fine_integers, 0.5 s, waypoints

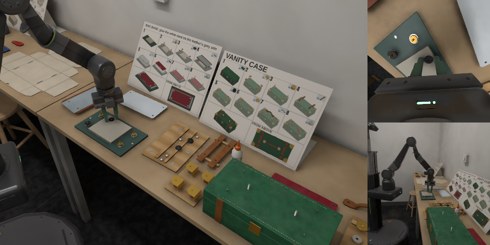R 532 64 34, 0 0 -100, 100 -7 0, 30. Base. Camera 312 -955 834, 37 68 -64, 88 -48 0
53226,6406,3386,23016,21379,-71,3023,0,0,0

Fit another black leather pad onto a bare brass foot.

53011,6829,4901,23044,21351,-57,1923,0,0,0
